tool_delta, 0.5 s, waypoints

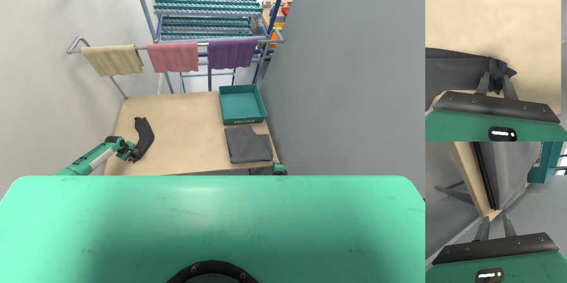R 373 827 280, 18 65 74, -5 -74 67, 30. L -523 886 358, 1 100 3, -42 3 -91, 30. Base. Head 0 62. Camera 901, 0 88 47, 100 0 0

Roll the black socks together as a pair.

R500500500500500500500 L501494502500500500487 B500500500 E500500
